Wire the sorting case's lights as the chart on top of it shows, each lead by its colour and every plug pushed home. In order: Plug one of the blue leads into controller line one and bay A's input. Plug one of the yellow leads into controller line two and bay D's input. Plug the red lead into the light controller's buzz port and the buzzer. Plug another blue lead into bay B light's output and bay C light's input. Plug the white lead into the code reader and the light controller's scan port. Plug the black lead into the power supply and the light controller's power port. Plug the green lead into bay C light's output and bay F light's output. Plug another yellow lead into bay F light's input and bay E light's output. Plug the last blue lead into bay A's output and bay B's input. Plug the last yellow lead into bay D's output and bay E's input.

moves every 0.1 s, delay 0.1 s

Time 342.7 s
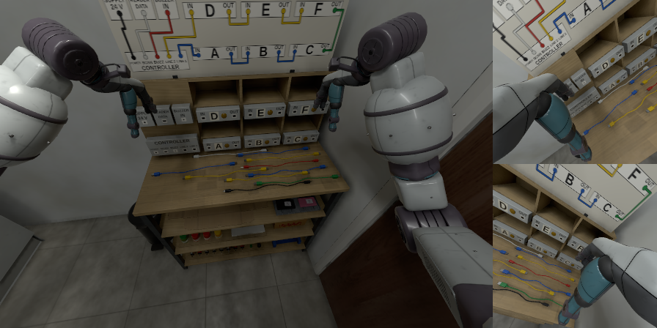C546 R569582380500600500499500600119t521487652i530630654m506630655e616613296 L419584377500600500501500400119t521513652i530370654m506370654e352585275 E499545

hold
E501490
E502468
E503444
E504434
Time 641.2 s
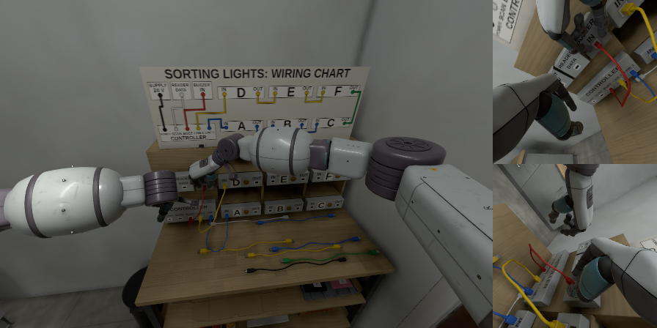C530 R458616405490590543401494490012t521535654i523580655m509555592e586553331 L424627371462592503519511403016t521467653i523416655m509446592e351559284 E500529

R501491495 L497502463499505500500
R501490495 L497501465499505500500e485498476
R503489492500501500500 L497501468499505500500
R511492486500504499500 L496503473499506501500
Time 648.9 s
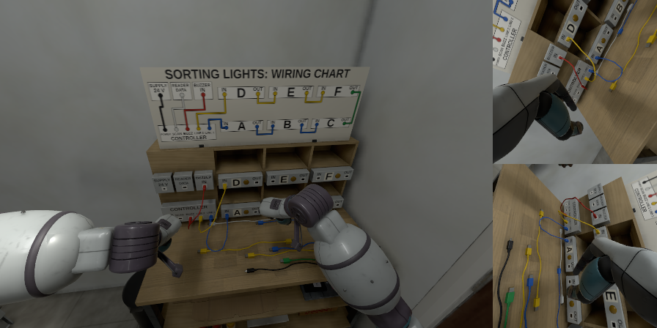C530 R536633372530584546416500554016t521533654i523583655m509555592e606649268 L437634345457588518478509403016t521467653i523416655m509446592e346562276 E500529

R536512509500503500500e517499484 L517502499500504501500
R535513509501503499500 L517503500500504501500
R535513509501503499500 L516503501500504501500
R536512509501503499500 L516502501500503501500
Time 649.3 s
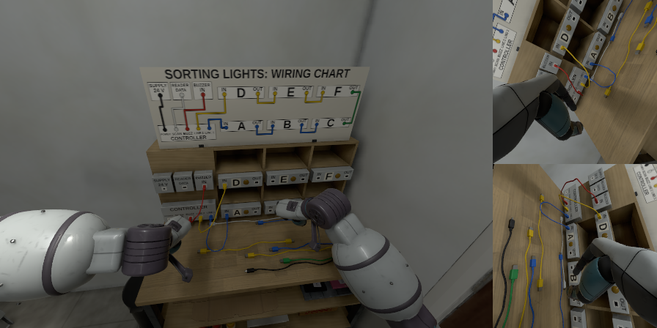C530 R551638376532583545419500558016t521533654i523583655m509555592e614648261 L444635345457588521472509404016t521467653i523416655m509446592e350564282 E500529

R536513509501503500500 L517502501500503501500e511500517
R536514509500503500500 L517502501500503501500
R535513509500503500500 L517502501500504502500
R536510510501503499500 L517502501500504501500
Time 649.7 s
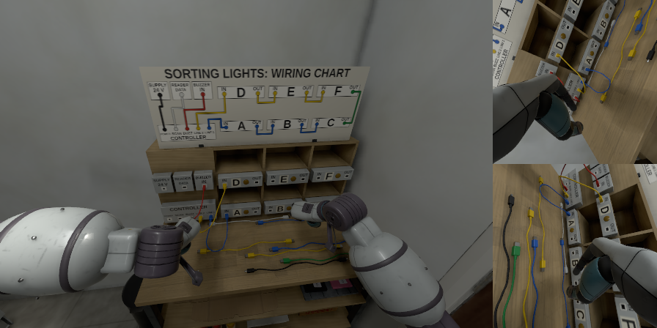C530 R566643379534583544421500561016t521533654i523583655m509555592e621646255 L451635345456587523468508406016t521467653i523416655m509446592e354564288 E500529

R535512509501503499500e511496487 L516503501499503501500
R536512509 L516502502500503501500
R535512509501502500500 L516501502500504501500
R534513510501503500500 L518503502500504501500
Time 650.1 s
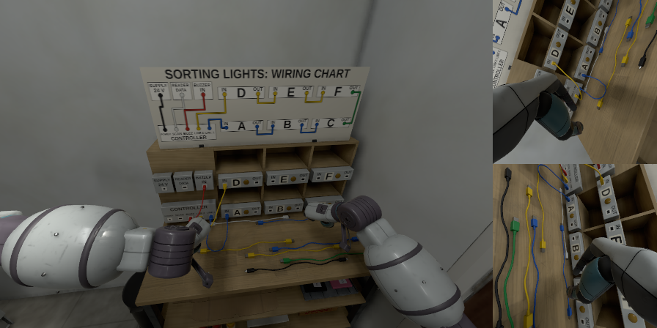C530 R580648383536582544423500564016t521533654i523583655m509555592e625645252 L457636346456586524464508407016t521467653i523416655m509446592e358565293 E500529

R529512513 L522504506500503501500e519502520
R523511516500501499500 L527507509500503501500
R519510519 L531508513499503502500
R517510521 L533508516499503502500e532505529
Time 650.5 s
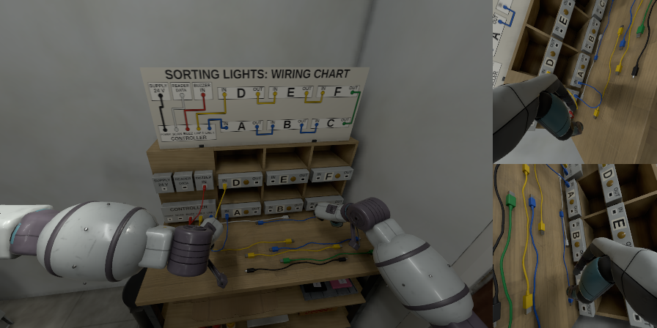C530 R592653390538582543425501566016t521533654i523583655m509555592e628642251 L469639350455585526459506409016t521467653i523416655m509446592e369568304 E500529

R517509522 L535508516500503501500
R517510521 L535509514500503501500
R517509521 L535508514500503501500e534505523
R516510521 L534508514500503501500
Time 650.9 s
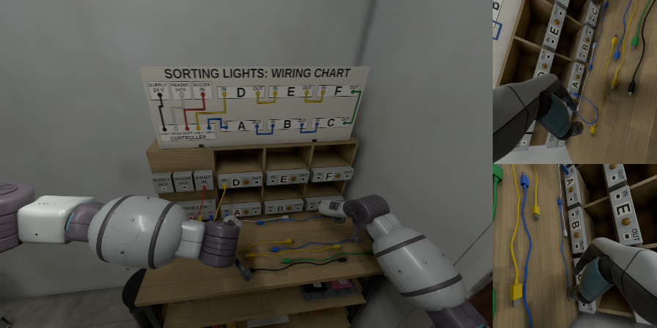C530 R600657399538582543425501566016t521533654i523583655m509555592e628640256 L484642356454585527455504411016t521467653i523416655m509446592e384570315 E500529

R517510521e494498512 L534509514500503501500
R517510521 L535510514500503501500
R517509521 L535509515500503502500
R517510520 L534509515e534505515
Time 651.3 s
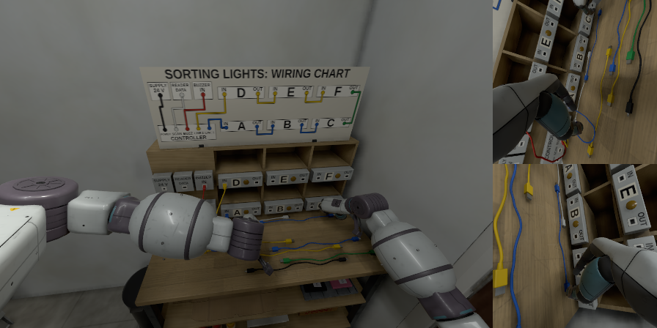C530 R607662408538582543425501566016t521533654i523583655m509555592e626639262 L498646362453583529451503413016t521467653i523416655m509446592e398573323 E500529

R514510518 L532509517500503501500
R512508515 L528510520
R507505509 L521513524500503500500e521505508
R503501503 L515514529500503500500
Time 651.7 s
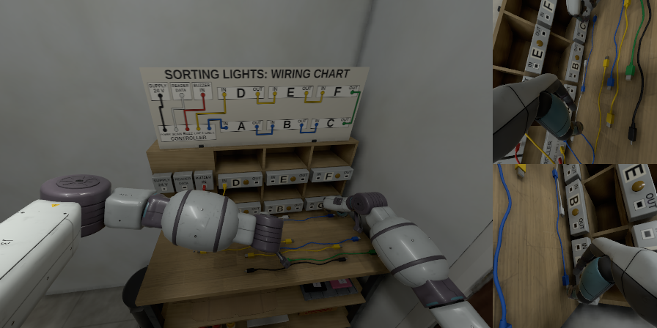C530 R612665414538582543425501566016t521533654i523583655m509555592e625637266 L510651371452583530449501414016t521467653i523416655m509446592e410575327 E500529

L513514533501503500500
L512514534501503500500e516505503
R500500500 L512515532500503500500
L511514532
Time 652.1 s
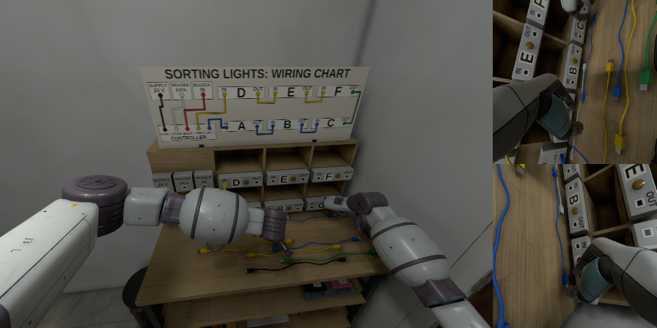C530 R612665414538582543425500566016t521533654i523583655m509555592e625637266 L515656383452582531446501416016t521467653i523416655m509446592e416577329 E500529

R500502500 L510513529500502500500e514505503
L508510527501503500500
L507509523
L506509520
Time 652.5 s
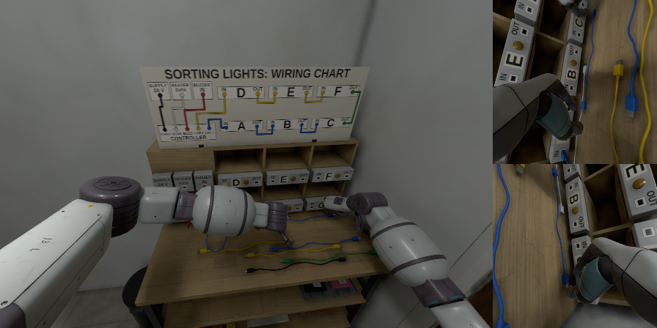C530 R612665414538582543425500566016t521533654i523583655m509555592e625637266 L520662396453582532443500418016t521467653i523416655m509446592e424579330 E500529

L506508516501502500500e510502502
L505506514
L504505512
L503504509500501499500
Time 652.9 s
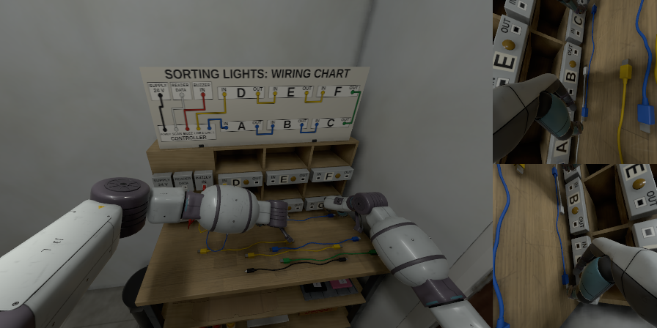C530 R612665414538582543425500566016t521533654i523583655m509555592e625637266 L522665402453582534442500418016t521467653i523416655m509446592e428580331 E500529

L502502506
L501501504
hold
hold
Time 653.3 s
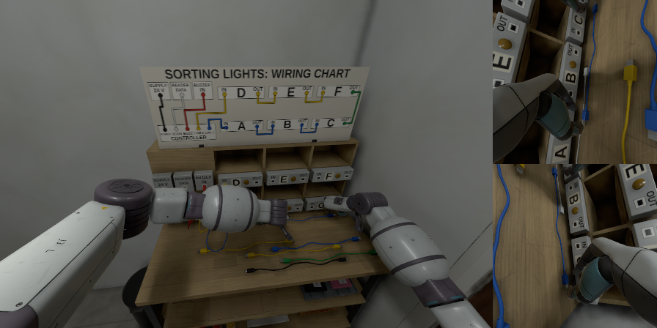C530 R612665414538582543425500566016t521533654i523583655m509555592e625637266 L523665404454582534442500419016t521467653i523416655m509446592e429581331 E500529

hold
R501501501 L499501501
R501502502 L498502502
R502505504 L497505502
R503507506 L497506503500499500500
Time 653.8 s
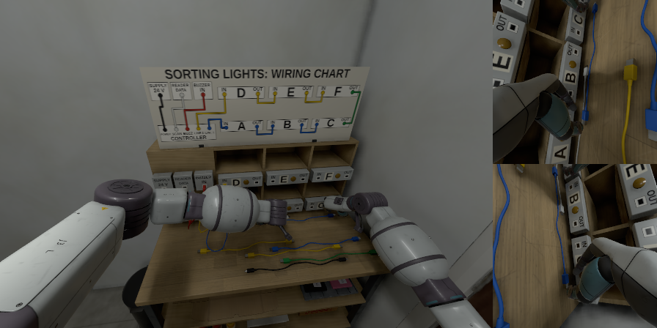C530 R613666415538582543425500566016t521533654i523583655m509555592e625637267 L523666405454582534442501419016t521467653i523416655m509446592e429581331 E500529

R503507506 L497507504
R503506506501500501500 L497507504
R504506506 L496507503
R503507505 L496508503499499500500
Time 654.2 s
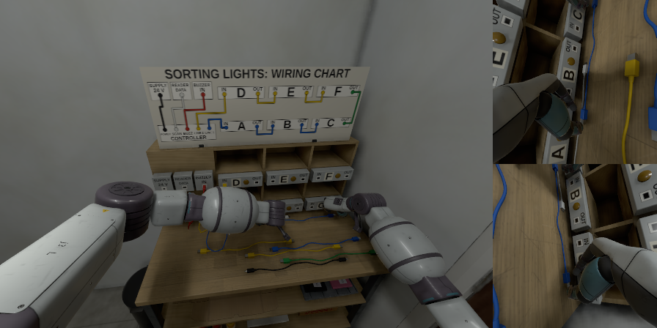C530 R614669417537582543425500566016t521533654i523583655m509555592e624637268 L521669406453582533442500418016t521467653i523416655m509446592e429583330 E500529

R503506505 L496507503
R503507504 L496507503
R502506504 L497506503e500499500
R501504503 L498503502
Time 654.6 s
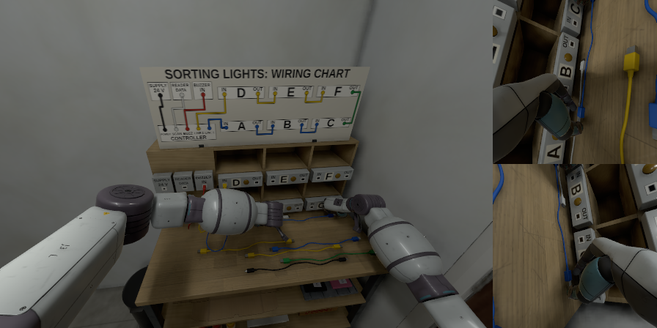C530 R616672419537582543425499566016t521533654i523583655m509555592e623637270 L520672407453582532443500418016t521467653i523416655m509446592e429584330 E500529

L499501501
Rm499500501
hold
hold
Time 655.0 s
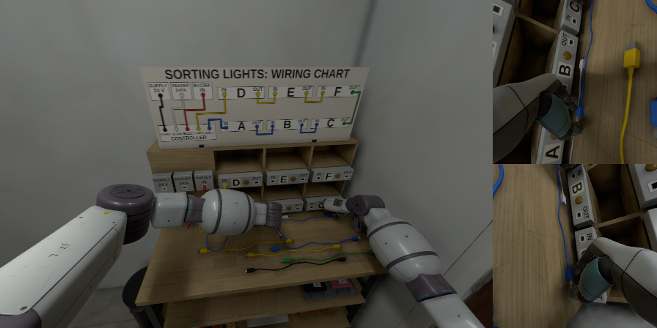C530 R616672420537582544425499566016t521533654i523583655m508554592e622637270 L519673408453582532443500418016t521467653i523416655m509446592e429584330 E500529

R500501500m500500501 L500500500
R500501499 L500500499
R500502498 L500501498
R501502497500501500500 L501502498500499500500
R500501495500503500500 L501502496500498501500
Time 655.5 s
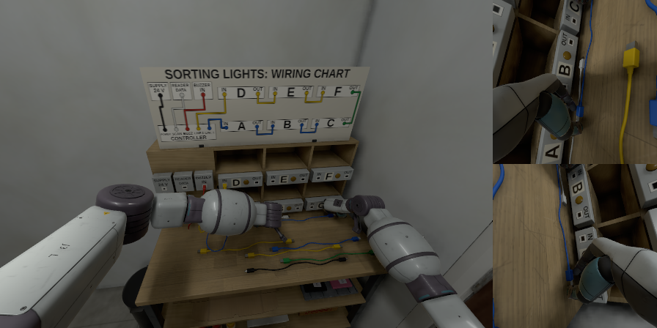C530 R616673420537582544425499566016t521533654i523583655m508554593e622637270 L519673408453582532443500418016t521467653i523416655m509446592e429584330 E500529

R500501494500504500500 L502501494500497500500
R500501493500504500500 L502500494500495500500
R500500493499505500500 L502500494500494500500
R499500494499507500500 L503500495500493500500
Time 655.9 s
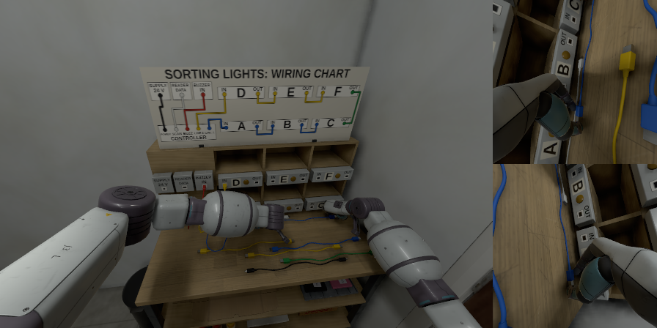C530 R616673417539582541429499570016t521533654i523584655m508554593e622639267 L520673405451582530448500415016t521467653i523416655m509446592e431586330 E500529

R499501494499508501500 L503501495500492499500
R498500495499509501500 L503501496499491498500
R498499496499510501500 L502500497499491498500
R498500496499510501500 L502499497500491499500
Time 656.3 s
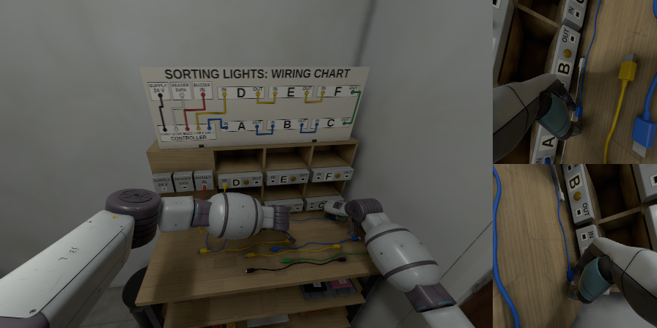C530 R616673414543583535438499578016t521532654i523584655m508554593e619642266 L521674403450583523459500409016t521467653i523416655m509446592e435588330 E500529

R498501496499509501500 L502500496500491499500e511502501
R498501496498509502500 L503501496499490499500
R498501496499509502500 L503500497499490499500
R499500497499509501500 L503501498499491498500
